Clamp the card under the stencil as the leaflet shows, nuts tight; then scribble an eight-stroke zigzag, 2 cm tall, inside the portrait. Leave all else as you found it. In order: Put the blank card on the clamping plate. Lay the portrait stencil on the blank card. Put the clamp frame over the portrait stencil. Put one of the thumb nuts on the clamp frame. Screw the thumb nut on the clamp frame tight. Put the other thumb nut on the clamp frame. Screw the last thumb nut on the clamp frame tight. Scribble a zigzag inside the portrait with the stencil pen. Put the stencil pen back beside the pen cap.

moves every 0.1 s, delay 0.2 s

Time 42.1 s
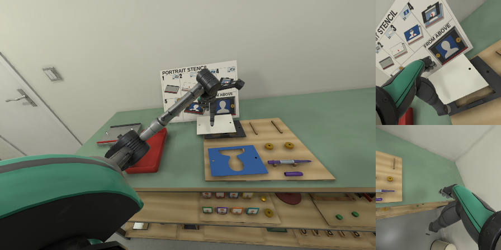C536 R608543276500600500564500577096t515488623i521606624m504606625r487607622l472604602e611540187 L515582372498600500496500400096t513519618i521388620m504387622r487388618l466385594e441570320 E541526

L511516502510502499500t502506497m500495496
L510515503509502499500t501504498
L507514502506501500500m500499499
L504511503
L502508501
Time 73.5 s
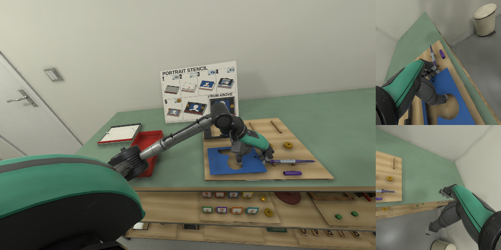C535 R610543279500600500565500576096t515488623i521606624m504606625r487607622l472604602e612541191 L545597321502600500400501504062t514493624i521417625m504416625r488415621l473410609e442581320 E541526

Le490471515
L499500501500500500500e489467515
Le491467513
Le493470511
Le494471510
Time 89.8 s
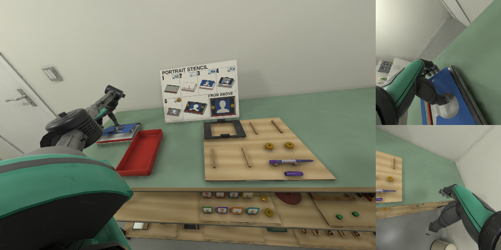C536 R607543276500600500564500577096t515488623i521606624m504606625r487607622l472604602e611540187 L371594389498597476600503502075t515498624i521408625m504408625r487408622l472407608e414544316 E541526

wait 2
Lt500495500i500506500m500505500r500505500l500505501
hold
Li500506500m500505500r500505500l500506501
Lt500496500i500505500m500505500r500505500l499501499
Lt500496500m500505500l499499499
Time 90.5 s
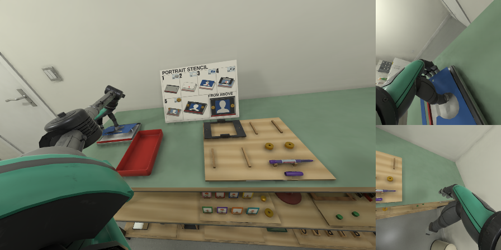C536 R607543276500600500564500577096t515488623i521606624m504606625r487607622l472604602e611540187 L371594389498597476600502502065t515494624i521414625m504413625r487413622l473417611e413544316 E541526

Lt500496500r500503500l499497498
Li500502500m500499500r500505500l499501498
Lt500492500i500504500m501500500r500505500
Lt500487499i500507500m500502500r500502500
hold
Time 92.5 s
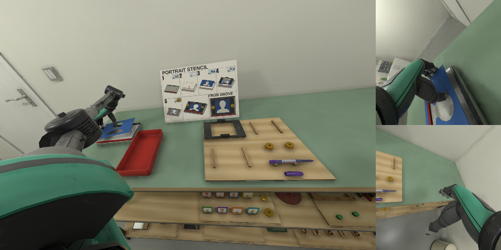C536 R607543276500600500564500577096t515488623i521606624m504606625r487607622l472604602e611540187 L371594389497597475600503502052t515488625i521421625m504420625r487417622l472425609e413544316 E541526

L503497500498502504500
L502497500498502504500t500499500
L501497500498502505500
L502497500498502505500
L502497500498502505500
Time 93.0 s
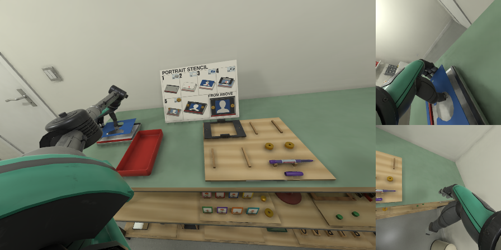C536 R607543276500600500564500577096t515488623i521606624m504606625r487607622l472604602e611540187 L372592389489595473599511499052t516488625i521421625m504420625r487417622l472425609e414544316 E541526

L502497500499501505500
L503497501498502505500
L502497501498502505500
L502497501498502504500
L501498500
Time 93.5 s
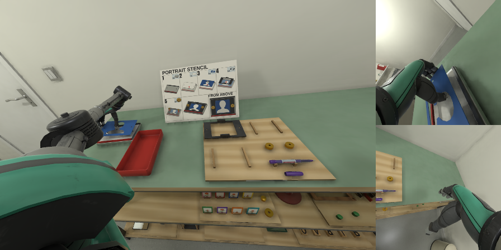C536 R607543276500600500564500577096t515488623i521606624m504606625r487607622l472604602e611540187 L373591389479593470598520495052t516488625i521421625m504420625r487417622l472425609e414545317 E541526

hold
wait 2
L499500498
L499501497
L499502497
L500503498
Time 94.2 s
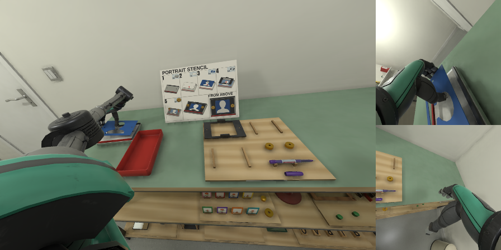C536 R607543276500600500564500577096t515488623i521606624m504606625r487607622l472604602e611540187 L373591389477592469597522494052t516488625i521421625m504420625r487417622l472425609e413545316 E541526

L500504499t499499500
L500503500
L499502500
Lt500499500
hold
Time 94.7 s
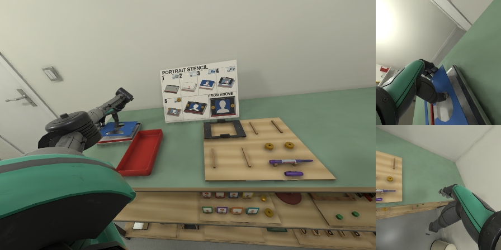C536 R607543276500600500564500577096t515488623i521606624m504606625r487607622l472604602e611540187 L373593388477592469597522494052t515488625i521422625m504420625r487417622l472425609e413545316 E541526

hold
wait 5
Lt500499500
Lt500499500i500500501
Lt500501500i500499500m500499500r500499500l500499500
Lt500502500i500498500m500498500r500498500l500498500
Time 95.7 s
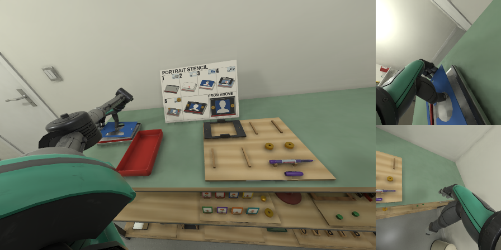C536 R607543276500600500564500577096t515488623i521606624m504606625r487607622l472604602e611540187 L373593388477592469597522494052t515488625i521422625m504420625r487417622l472425609e413545316 E541526

Lt500503500i500497499m500497500r500497500l500497500
Lt500503500i500497500m500496500r500496500l500496500
Lt500505500i500494500m500495500r500496500l500492500
Li500495500r500498500l500489500
hold
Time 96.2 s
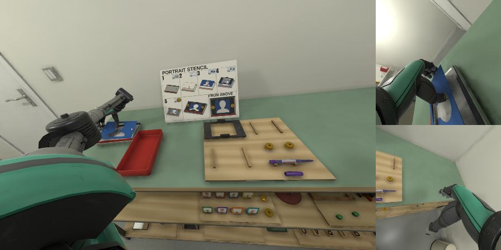C536 R607543276500600500564500577096t515488623i521606624m504606625r487607622l472604602e611540187 L373593388477592469597522494059t515492625i521418625m504417625r487413622l472421609e413545316 E541526

Lt501500500l501496500
Ll501499500
Lt500499500
hold
hold
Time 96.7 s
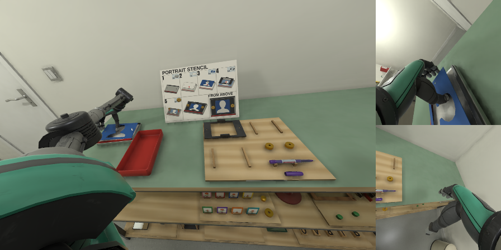C536 R607543276500600500564500577096t515488623i521606624m504606625r487607622l472604602e611540187 L373593388477592469597522494066t515495625i521414625m504414625r487412622l473411609e413545316 E541526

Lt500506500i500493500m500493500r500494500l500495498
Lt500508500m500492500r500493500l499494498
Li500494500
hold
L500500501i500499500l500499500
hold
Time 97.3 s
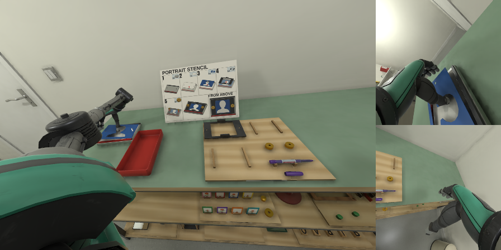C536 R607543276500600500564500577096t515488623i521606624m504606625r487607622l472604602e611540187 L373593388477592469597522494081t514502625i521407625m504406625r487405622l472405607e413545316 E541526

hold
hold
L501499502t501500500
L503498505t502500500
L503498508t501499500
L502499509t500498500
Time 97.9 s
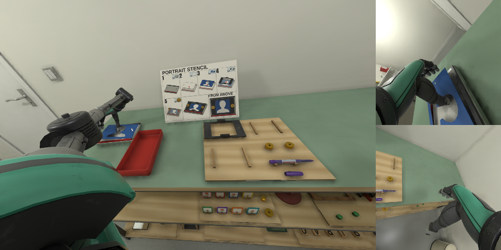C536 R607543276500600500564500577096t515488623i521606624m504606625r487607622l472604602e611540187 L373592389477592469597522494081t515502625i521406625m504406625r487405622l472406607e415545317 E541526

L501499508
L501499507
hold
hold
hold
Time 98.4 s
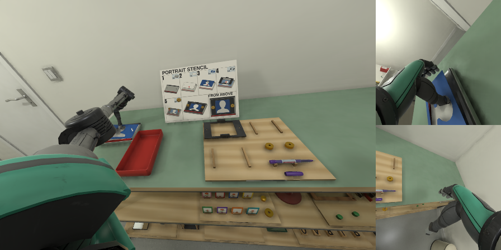C536 R607543276500600500564500577096t515488623i521606624m504606625r487607622l472604602e611540187 L374592393477592469597522494079t515500625i521406625m504406625r487405622l472406607e423546322 E541526

L500500500
hold
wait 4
L500500501
hold
L501500501
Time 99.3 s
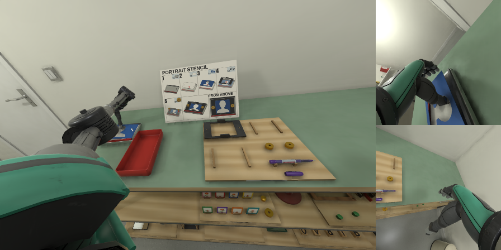C536 R607543276500600500564500577096t515488623i521606624m504606625r487607622l472604602e611540187 L374592394477592469597522494079t515500625i521406625m504406625r487405622l472406607e424546322 E541526

L500499500
L500499501
hold
hold
hold
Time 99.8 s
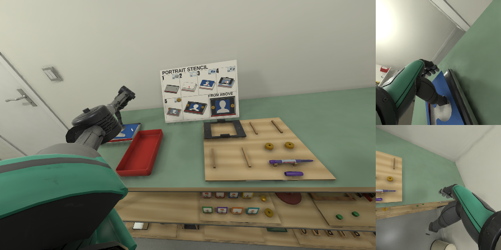C536 R607543276500600500564500577096t515488623i521606624m504606625r487607622l472604602e611540187 L374592394477592469597522494079t515500625i521406625m504406625r487405622l472406607e426546323 E541526

hold
L502484500t500506500i500494500m500494500r500494500l500494497
L506471499t500511499i500492500m500489500r500489500l500493496
L516471497501504499500t500516496i500485496m500484498r500484497l499486492
L525482494500508498500t500517493i500483493m500484495r501484494l499483489
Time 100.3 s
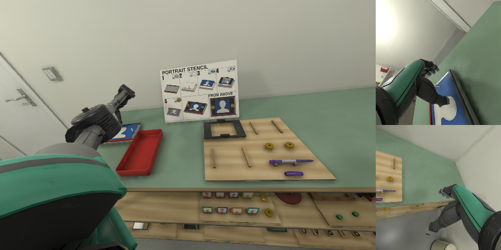C536 R607543276500600500564500577096t515488623i521606624m504606625r487607622l472604602e611540187 L376585394477592470597522493095t515508624i521399625m504398625r487397622l473402606e424544322 E541526

L537491491500512497500t500515492i500486492m500485492r501484491l499482487
L549497489500515495500t498510494i500489493m500489493
L557500487500517495500t499505496r500494496
L558500487500517495500t500502498
L558500487500517494500
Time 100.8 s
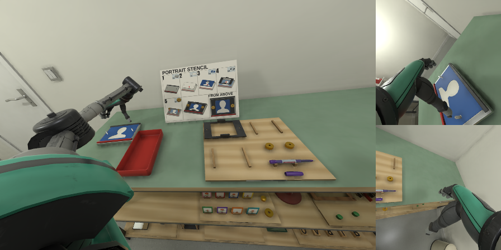C536 R608543276500600500564500577096t515488623i521606624m504606625r487607622l472604602e611540187 L395582390475594476595518473096t514525616i521382616m504380617r488379613l472386595e408541312 E541526

L559500488499517494500
L560500489499517494500
L561500491500517494500
L559499491500517494500
L558498490500517495500
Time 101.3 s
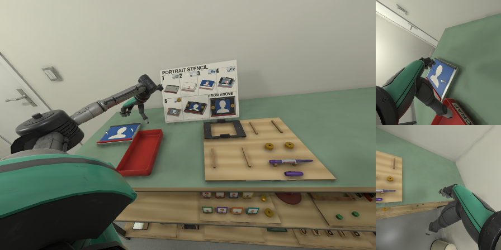C536 R607543276500600500564500577096t515488623i521606624m504606625r487607622l472604602e611540187 L425582385477596484584511446096t515526615i521381615m504379616r488379613l472385594e405540311 E541526

L556497489500517495500e508501507
L556497489500517495500
L555499489500517494500
L557502489500517495500
L557502489500517495500
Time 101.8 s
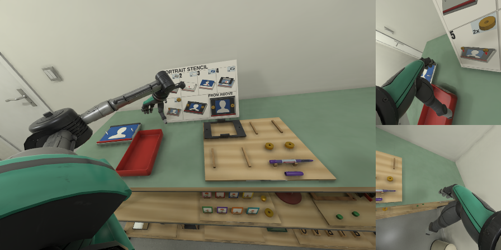C536 R607543276500600500564500577096t515488623i521606624m504606625r487607622l472604602e611540187 L456581380482598491562504422096t515526615i521381615m504379616r488379613l472385594e410542314 E541526

L558502489500517495500
L557502488500517494500
L557501488501517495500
L557499488501517495500
L557499489501517495500e527504511
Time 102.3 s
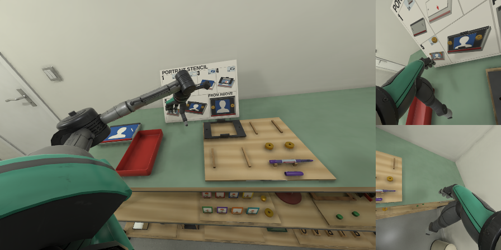C536 R607543276500600500564500577096t515488623i521606624m504606625r487607622l472604602e611540187 L486582374488599496537501407096t515526615i521381615m504379616r488379613l472385594e420546320 E541526

L557499489500517495500
L557500489500517495500
L556500489500516495500
L554499489501516495500
L546502490501514495500
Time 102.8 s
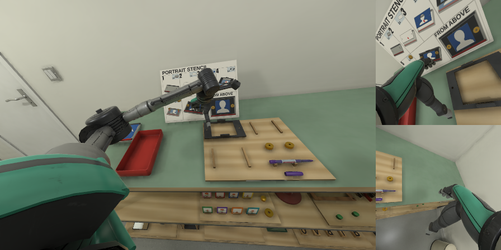C536 R607543276500600500564500577096t515488623i521606624m504606625r487607622l472604602e611540187 L512582370494600499511500401096t515526615i521381615m504379616r488379613l472385594e435549325 E541526

L535507492501512496500
L522514495500507497500
L511520498
L504518499
L500512500e498501500
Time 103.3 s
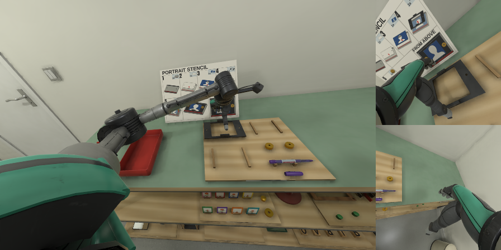C536 R607543276500600500564500577096t515488623i521606624m504606625r487607622l472604602e611540187 L529588367500600500494500400096t515526615i521381615m504379616r488379613l472385594e443553326 E541526

L500505500
hold
hold
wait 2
L500506500500501500500
L500512500
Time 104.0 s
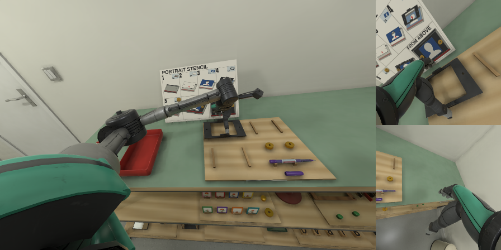C536 R607542276500600500564500577096t515488623i521606624m504606625r487607622l472604602e611540187 L529590366500600500494500400096t515526615i521381615m504379616r488379613l472385594e443553326 E541526

L499514500
L499511500
L499507500
L499504499
hold
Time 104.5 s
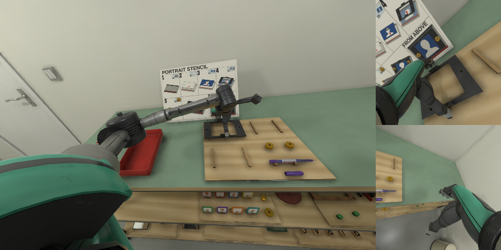C536 R607542276500600500564500577096t515488623i521606624m504606625r487607622l472604602e611540187 L528595366500600500493500400096t515526615i521381615m504379616r488379613l472385594e442555325 E541526

L500500500
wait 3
Lt500496503i500504504m500505504r500506504l499505504
Lt500495503i500504503
Li500506504m500506504
Li500506503m500506503r500505503
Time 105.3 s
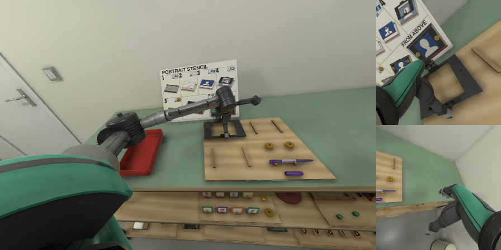C536 R607542276500600500564500577096t515488623i521606624m504606625r487607622l472604602e611540187 L528596367500600500493500400096t515523617i521384618m504383620r488384616l472392600e442555326 E541526

Li500502501m500501500r500504503l500499499
Lt500497501i500504502m500502500r500506503l500501500
Lt501490503i500506502m500502500
Lt501487505i500509503m500504501r500503501
Lt500488504m500504501
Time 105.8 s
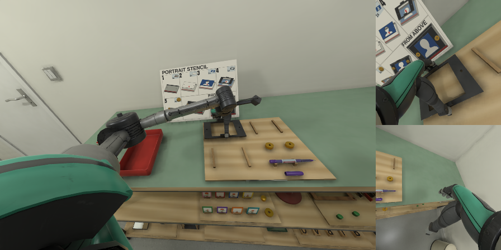C536 R607542276500600500564500577096t515488623i521606624m504606625r487607622l472604602e611540187 L528595366500600500493500400096t516520618i521386620m504386621r488388619l473396602e442555326 E541526

Lt499487504i500511504m500507502l499499500
hold
Lt498487504r500504501
hold
Lt498488503l498496497
Lt499489503i500506503r501503501l497498499
Ll497497498
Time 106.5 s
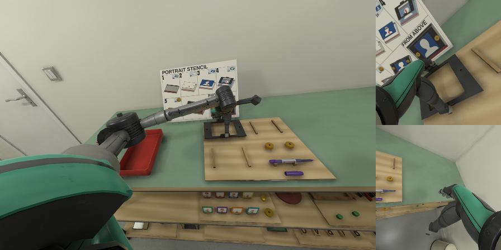C536 R607542276500600500564500577096t515488623i521606624m504606625r487607622l472604602e611540188 L528595367500600500493500400096t515520619i521387620m504387621r487388619l472396602e442555326 E541526

Li500507503l497496497
Ll499498498
Ll499498499
Ll499498498
Li500506502
hold
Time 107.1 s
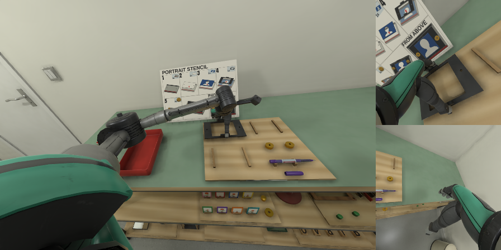C536 R607542276500600500564500577096t515488623i521606624m504606625r487607622l472604602e611540188 L528595366500600500493500400096t516519619i521386620m504387621r487387619l469394601e442555326 E541526

hold
L500496500
L500491500
L498485500
L495482499
L493481499
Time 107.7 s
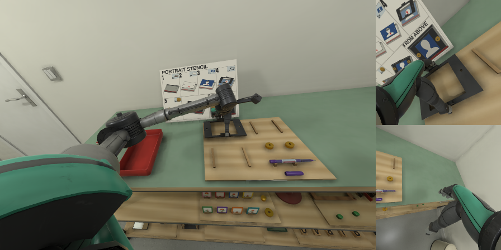C536 R607542276500600500564500577096t515488623i521606624m504606625r487607622l472604602e611540187 L528593366500600500493500400096t516519619i521386619m504387621r487387618l469394601e442554326 E541526

L493484499
L493487500
L494490499
hold
hold
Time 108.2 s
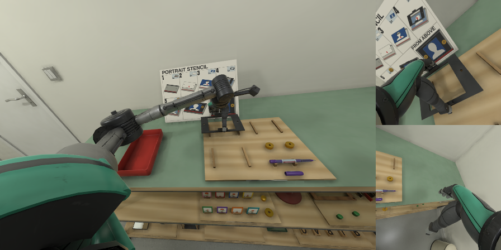C536 R607542276500600500564500577096t515488623i521606624m504606625r487607622l472604602e611540187 L525585366500600500493500400096t516519619i521386619m504387621r487387618l469394601e440552326 E541526

hold
L491491501
L480484502
L464485505
L453494505e456487488
L445499506e449484482
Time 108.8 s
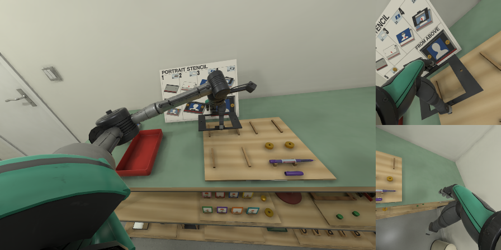C536 R607542275500600500564500577096t515488623i521606624m504606625r487607622l472604602e611540187 L519581366500600500493500400096t516519619i521386619m504387621r487387618l469394601e433550324 E541526

L444499507500499500500
L444500507
L444501507
L445500508499499500500
L446499508
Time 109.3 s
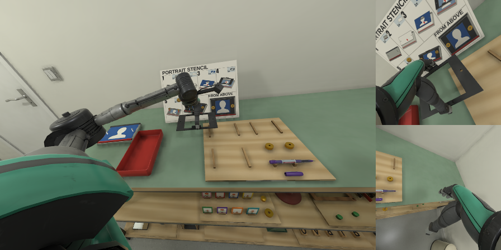C536 R608543276500600500564500577096t515488623i521606624m504606625r487607622l472604602e611540187 L493582370500600500494500400096t516519619i521386619m504387621r488387618l469394601e408541313 E541526

L447498508
L447498507
L446498507500499500500e476481466
L444499507e479483466
L444499507e483486468
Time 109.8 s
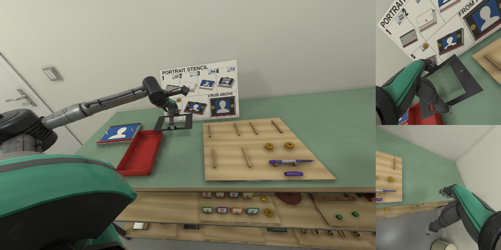C536 R607543276500600500564500577096t515488623i521606624m504606625r487607622l472604602e611540187 L463582374500600500495500400096t516519619i521386619m504387621r488387618l469393601e393530296 E541526

L444499506500499500500e486486470
L444501506e489489473
L444501507500499500500e491491476
L445501507500499500500e493494480
L446499507e494496482
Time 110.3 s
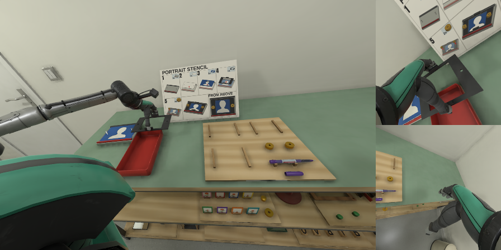C536 R607543276500600500564500577096t515488623i521606624m504606625r487607622l472604602e611540187 L437582377501600500496500400096t516519619i521386619m504387621r488387618l469393601e386524282 E541526

L446498506500499500500e495499485
L446499506
L446499507
L448499507
L453501506500499500500
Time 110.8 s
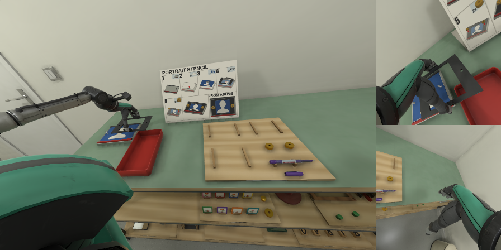C536 R607543276500600500564500577096t515488623i521606624m504606625r487607622l472604602e611540187 L407582381501600499497499400096t516519619i521386619m504387621r487387619l468393601e384524275 E541526

L460503505
L474510503
L487515502
L496513502
L499507501
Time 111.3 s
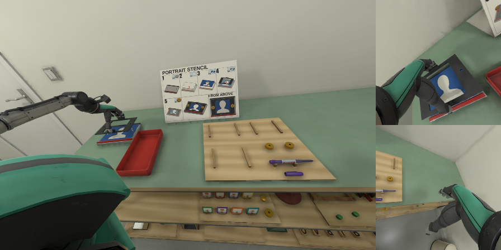C536 R607543276500600500564500577096t515488623i521606624m504606625r487607622l472604602e611540187 L390585383501600499498499400096t516519619i521386619m504387621r487387619l468393600e384526276 E541526

L500503500
L500501500
hold
hold
hold
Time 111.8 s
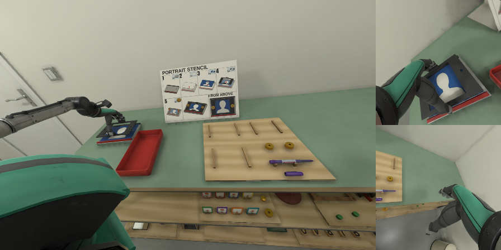C536 R607543276500600500564500577096t515488623i521606624m504606625r487607622l472604602e611540187 L390588384501600499498499400096t516519619i521386619m504387621r487387619l468392600e384527276 E541526

L500501500
L499503500
L499504500
L499504500
L500504500
L500504500
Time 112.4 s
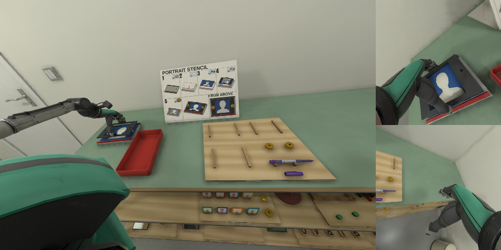C536 R607543276500600500564500577096t515488623i521606624m504606625r487607622l472604602e611540187 L389590384501600499498499400096t516519619i521386619m504387621r487387619l468392600e384527277 E541526

L500499500
hold
hold
hold
hold
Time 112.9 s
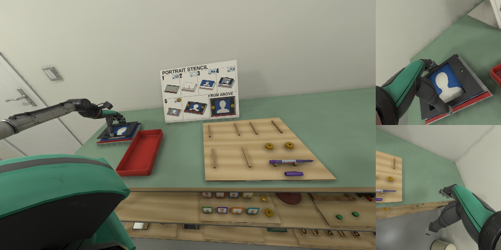C536 R607543276500600500564500577096t515488623i521606624m504606625r487607622l472604602e611540187 L389590384501600499498499400096t516519619i521386620m504387621r488387619l468392600e384527277 E541526

hold
L501498500
L501497499
hold
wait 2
L500500500
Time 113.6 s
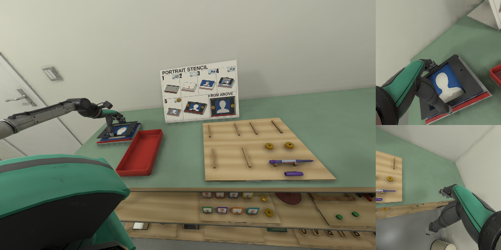C536 R607543276500600500564500577096t515488623i521606624m504606625r487607622l472604602e611540187 L390590384501600499498499400096t516519619i521386620m504387621r488387619l468392600e384527277 E541526

L500502500
L500504500
L500504499
L500504499
L500504500
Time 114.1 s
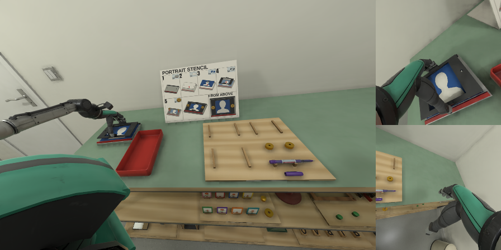C536 R607543276500600500564500577096t515488623i521606624m504606625r487607622l472604602e611540187 L390591384501600499498499400096t516519619i521386620m504387621r488387619l468392600e384527277 E541526

L500504501
L500504501
L500504500
L500504500
L500503500
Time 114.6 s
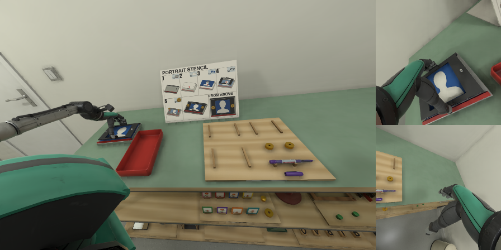C536 R607543276500600500564500577096t515488623i521606624m504606625r487607622l472604602e611540187 L390594384501600499498499400096t516519619i521386620m504387621r488387619l468392600e384527277 E541526

hold
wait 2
L500500500t499495502i500503501m500503501r500502501
Lt499500500i500500501m500500501r500500501l500499500
Lt500501499i500499499m500499499r500499499l500499499
Lt500501499i500498499m500498499r500498498l500498499
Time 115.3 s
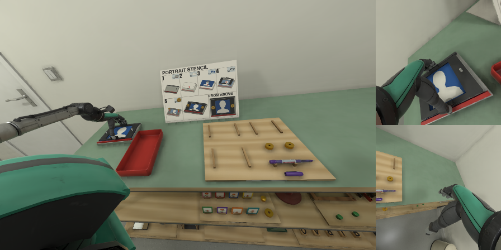C536 R607543276500600500564500577096t515488623i521606624m504606625r487607622l472604602e611540187 L389595384501600499498499400096t516520619i521385619m504386622r487387619l468392600e384527278 E541526

Lt500502499i500498498m500498498r500497498l500497498
Lt500504498i500496497m500496497r500495497l500496497
Lt500507496i500494496m500493495r500492494l502492493
Lt501506496l503494495
Lt497503497
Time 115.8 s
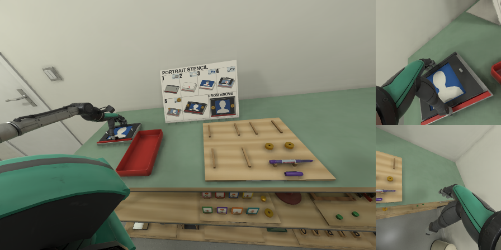C536 R607543276500600500564500577096t515488623i521606624m504606625r487607622l472604602e611540187 L389595384501600499498499400096t516525616i521381616m504382618r487382615l469387597e384527278 E541526

Lt499501499i500500499l501497497
hold
hold
hold
L502485499
L506470498
